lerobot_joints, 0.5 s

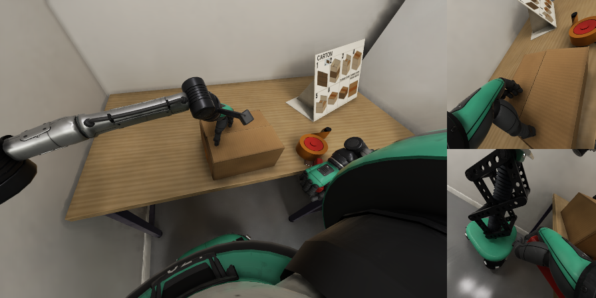R joints -40 48 32 95 98 -96 -101, 165 -433 771, -22 13 -97, 9 99 11, 0, tips 39 70 101, 21 41 81, 5 39 78, -10 37 74, -22 37 72. L joints 85 8 -90 94 54 -62 46, 435 -180 944, 1 0 -100, -68 73 -1, 82, tips 15 2 124, 21 -94 125, 4 -95 125, -12 -94 122, -28 -96 107. Torso joints 278. Base. Camera 109 -30 1324, 54 -26 -80, -39 -92 4
{"right_j1.pos": -39.7, "right_j2.pos": 48.0, "right_j3.pos": 31.7, "right_j4.pos": 95.5, "right_j5.pos": 98.0, "right_j6.pos": -96.5, "right_j7.pos": -101.3, "right_grip.pos": 0, "right_thumb_x.pos": 39.3, "right_thumb_y.pos": 69.8, "right_thumb_z.pos": 101.1, "right_index_x.pos": 21.1, "right_index_y.pos": 40.9, "right_index_z.pos": 80.9, "right_middle_x.pos": 5.2, "right_middle_y.pos": 39.3, "right_middle_z.pos": 77.7, "right_ring_x.pos": -10.1, "right_ring_y.pos": 37.1, "right_ring_z.pos": 73.9, "right_little_x.pos": -22.0, "right_little_y.pos": 37.3, "right_little_z.pos": 71.6, "left_j1.pos": 84.6, "left_j2.pos": 8.0, "left_j3.pos": -89.6, "left_j4.pos": 94.4, "left_j5.pos": 53.5, "left_j6.pos": -61.8, "left_j7.pos": 46.1, "left_grip.pos": 85, "left_thumb_x.pos": 14.9, "left_thumb_y.pos": 2.3, "left_thumb_z.pos": 124.1, "left_index_x.pos": 21.3, "left_index_y.pos": -94.3, "left_index_z.pos": 125.4, "left_middle_x.pos": 3.7, "left_middle_y.pos": -95.2, "left_middle_z.pos": 125.2, "left_ring_x.pos": -12.3, "left_ring_y.pos": -94.3, "left_ring_z.pos": 121.5, "left_little_x.pos": -27.5, "left_little_y.pos": -95.9, "left_little_z.pos": 106.7, "t1.pos": 277.9, "forward.pos": 0.0, "left.pos": 0.0, "turn_left.pos": 0.0}

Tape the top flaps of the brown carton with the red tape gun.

{"right_j1.pos": -41.9, "right_j2.pos": 47.7, "right_j3.pos": 35.7, "right_j4.pos": 98.8, "right_j5.pos": 99.1, "right_j6.pos": -98.5, "right_j7.pos": -98.8, "right_grip.pos": 0, "right_thumb_x.pos": 32.1, "right_thumb_y.pos": 63.3, "right_thumb_z.pos": 102.7, "right_index_x.pos": 20.2, "right_index_y.pos": 43.5, "right_index_z.pos": 59.6, "right_middle_x.pos": 5.2, "right_middle_y.pos": 39.9, "right_middle_z.pos": 62.1, "right_ring_x.pos": -10.1, "right_ring_y.pos": 39.5, "right_ring_z.pos": 54.6, "right_little_x.pos": -21.9, "right_little_y.pos": 37.2, "right_little_z.pos": 54.3, "left_j1.pos": 83.7, "left_j2.pos": 8.5, "left_j3.pos": -90.2, "left_j4.pos": 93.4, "left_j5.pos": 55.5, "left_j6.pos": -59.3, "left_j7.pos": 41.3, "left_grip.pos": 69, "left_thumb_x.pos": 15.8, "left_thumb_y.pos": -2.3, "left_thumb_z.pos": 124.8, "left_index_x.pos": 21.2, "left_index_y.pos": -93.9, "left_index_z.pos": 125.3, "left_middle_x.pos": 3.7, "left_middle_y.pos": -94.3, "left_middle_z.pos": 125.4, "left_ring_x.pos": -12.2, "left_ring_y.pos": -94.0, "left_ring_z.pos": 121.5, "left_little_x.pos": -27.5, "left_little_y.pos": -95.7, "left_little_z.pos": 106.8, "t1.pos": 277.7, "forward.pos": 0.0, "left.pos": 0.0, "turn_left.pos": 0.0}
